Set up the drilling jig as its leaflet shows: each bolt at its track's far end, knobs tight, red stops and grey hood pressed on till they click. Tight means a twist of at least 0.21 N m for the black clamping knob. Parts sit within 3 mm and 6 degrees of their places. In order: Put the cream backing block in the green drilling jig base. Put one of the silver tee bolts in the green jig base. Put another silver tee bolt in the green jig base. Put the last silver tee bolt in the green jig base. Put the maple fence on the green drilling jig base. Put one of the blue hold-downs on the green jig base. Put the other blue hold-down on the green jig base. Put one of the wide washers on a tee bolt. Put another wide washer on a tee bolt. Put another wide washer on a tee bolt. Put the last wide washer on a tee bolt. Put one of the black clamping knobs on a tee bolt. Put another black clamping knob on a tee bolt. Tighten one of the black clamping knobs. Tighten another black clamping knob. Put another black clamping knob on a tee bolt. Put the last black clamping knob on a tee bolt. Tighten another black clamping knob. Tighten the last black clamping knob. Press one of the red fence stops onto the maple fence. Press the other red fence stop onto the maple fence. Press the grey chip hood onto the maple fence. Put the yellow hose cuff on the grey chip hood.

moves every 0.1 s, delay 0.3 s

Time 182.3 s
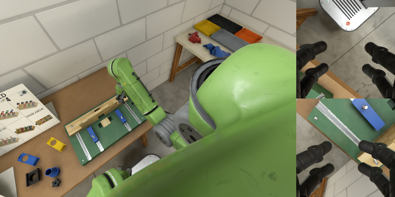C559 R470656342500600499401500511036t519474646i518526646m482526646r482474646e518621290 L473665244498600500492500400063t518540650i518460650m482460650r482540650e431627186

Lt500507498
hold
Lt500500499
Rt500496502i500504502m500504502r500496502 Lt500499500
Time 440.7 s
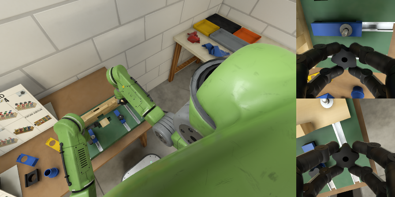C560 R460669354497599511587498549017t519484645i518517645m482511644r482489645e515617292 L419673295476597508556520420010t518512645i518486645m482490645r482512646e452634219

R487508515504481503500 L500500499r502491497
R494511507502490502500 Lr502491497
R499509502501496502500i501481492m501494498r501507497 Lr502491497
R500504500t499513495i501483493m501496499r501505498 Lr502491497
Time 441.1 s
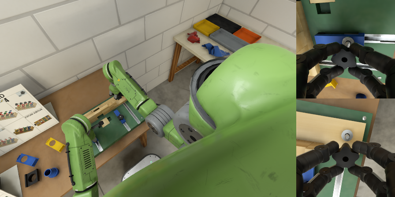C560 R450671364488598514558496581017t519484645i518517645m482511644r482489645e510616299 L420676296476597510555522419011t518512645i518486646m482490645r482512646e452635218

R500501499t499510496i501487495m501499499r501502499 Lr502491497
Ri501487495m501498499r501501499 Lr502491497
Ri501486495m501498499r501502499 Lr502491497
Ri501486495m501498499r501502499 Lr502491497
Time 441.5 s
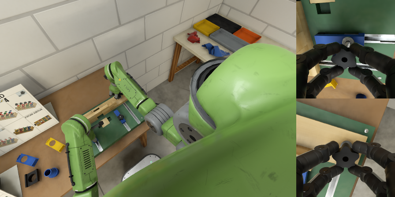C560 R448674366485598514554496584017t519484645i518517645m482511645r482489645e510617299 L420676296476597510555522419011t518512645i518486646m482490645r482512646e452635218

Lr502491497
Lr502491497
L501500499r502491497
R501500499 L501501499r502491497
Lr502491497
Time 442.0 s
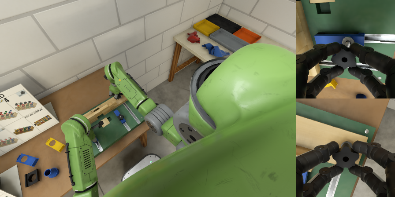C560 R448674366485598514554496584018t518484645i518517645m482512645r482489645e510618299 L420676296476597510555522419011t518512645i518486646m482490645r482512646e452635218

Lr502491497
Lr502491497
R500499499 Lr502491497
R500500499500500499500 L501500499501500500500r502491497
R500504500500500498500 L501503498502500499500r502491497
R501506500500500497500 L501505498502500499500r502491497
R501505500 L501504500r502491497
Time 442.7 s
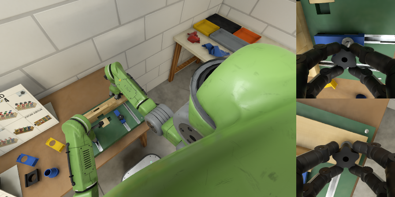C560 R448675366485598514554496584018t518484645i518517645m482512645r482489645e510618299 L420676296476597510555522419011t518513645i518486646m482490645r482512646e452635218

R500503500 L500503500r502491497
R500501501 L500501501r502491497
R499500501 L499501501t500493497i500517492m500505498r502489496
R499500501 L499502501t500492497i500519491m500507498r501487495
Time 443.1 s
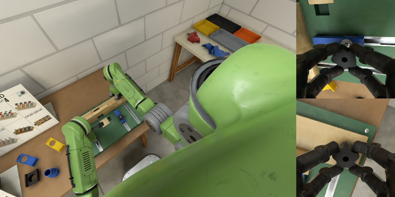C560 R448677366488598514554494584018t518484645i518517645m482512645r482489645e509618300 L420678296477597512555523420011t518513645i518486645m482490645r482512646e452636217

R499500501 L499502501t500490496i500521490m500509497r501485494
R499500501 L499503500r501485494
R499500501499500499500 L498503501499500499500r501485494
R499501501495500496500 L499501501496500496500t499494497i500516492m500503498r502490496
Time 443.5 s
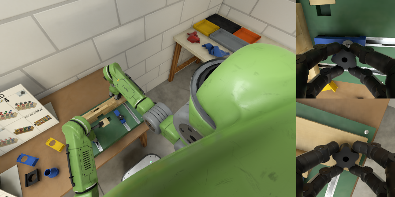C560 R448677367488598514554495584018t518484645i518517645m482512645r482489645e508618301 L420678297477597513555523420010t519512645i518486645m482490645r482512646e452636217

R499501501492500494500 L500501501492500494500t499495498i500515494m500503499r502491497
R499501501491500493500t500511496i501484494m501496499r501503499 L499501501491500493500r502491497
R499501501492500494500t500510496i501486494m501497499r501502499 L499501501492500494500r502491497
Ri501486494r501502499 L500500500495500496500r502491497
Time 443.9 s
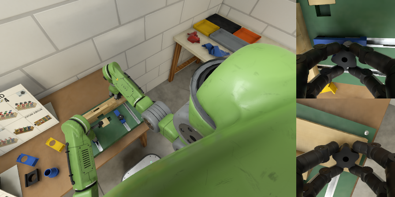C559 R447678367491599511554496584018t518484645i518518645m482512645r482489645e506617303 L419679298480597510556520419010t519512645i518486646m482490645r482512646e451635220

R501498499i501486494r501502499 Li500515493r502491496
Rt499511496i501484494m501497499r501504499 Lr502491496
Rt499510496i501486495m501498500r501503499 Lr502491496
Ri501486495m501498500r501503499 Lr502491497
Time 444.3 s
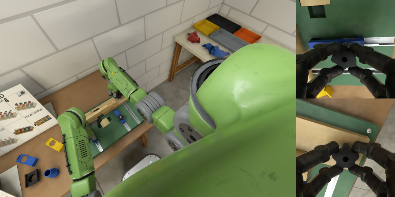C560 R448679367499600500553500585018t519484645i518517645m482511644r482488645e501612309 L420680297488599499557506418011t518512645i518486646m482490645r482512646e449633226

Ri501486495r501502499 Lr502491497
R499500500 L500501500r502491497
Lr502491497
L500500499r502491497
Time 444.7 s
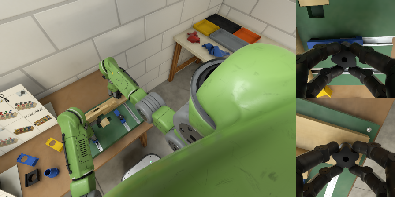C560 R447679368499600501553500585018t518484645i518517645m482512645r482489645e501612309 L419679298488599499557506418011t518512645i518486646m482490645r482512646e449633227

Lr502491497
Lr502491496
R500500499 Lr502491496
R501502499 L501502499r502491497
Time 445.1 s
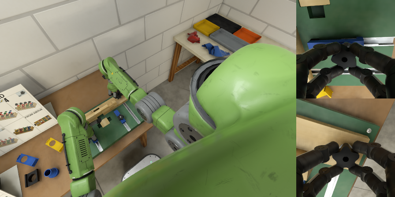C560 R447679367499600500553500585018t518484645i518517645m482512645r482488645e501612309 L419680298488599499557506418011t518512645i518486646m482490645r482512646e449633227

R501505500 L501505499r502491497
R501507500 L501506499r502491497
R501507500 L500506500t500495498i500513494m500503499r501492497
R501504499 Lt500498499i500505498m500501500r501497499
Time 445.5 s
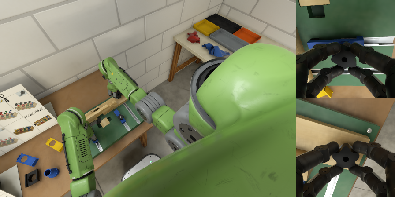C560 R447679367499600501553500585018t518484645i518517645m482512645r482488645e501612309 L419680298488599499557506418011t518512645i518486646m482490645r482512646e449633227

Lt500501500i500500501m500499500r500500499
Rt500511495i501484493m501496498r501504499 Lt500501500i500499500m500498500r500501500
Rt500511496i501485494m501497499r501503500 Lt500502500i500498500m500497500r500502500
Rt500512495i501483493m501495498r501505499 Lt500503500i500497500m500496500r500502500
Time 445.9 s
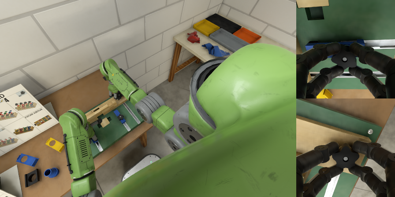C560 R447682368499600500553500585018t518484645i518518645m482511645r482488644e500613310 L419682298488599499557506418011t519513645i518485645m482490645r482513646e449634227

Rt500513495i501481492m501493498r501507498 Lt499505500i500495500m500493501r500505500
Rt500514494i501480491m501493497r501507497 Lt499511501i500487501m500482502r500511501
Ri501480491r501507497 L500501499i500485501m500479502
Ri501480491r501507497 Lt500506501i500485502m500478502
